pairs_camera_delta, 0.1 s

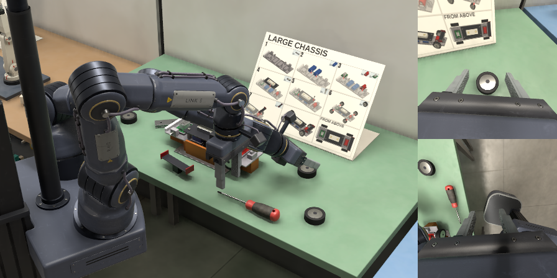R 46 90 1488, 1 84 54, -62 43 -65, 48. L 283 55 1835, 69 28 66, 50 47 -73, 76. Base. Camera 1101, -1 -84 -54

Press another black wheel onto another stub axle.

R: position x=+0 y=+0 z=+0 | L: position x=+4 y=+20 z=+12 | base forward=+0 left=+0 turn_left=+0.0
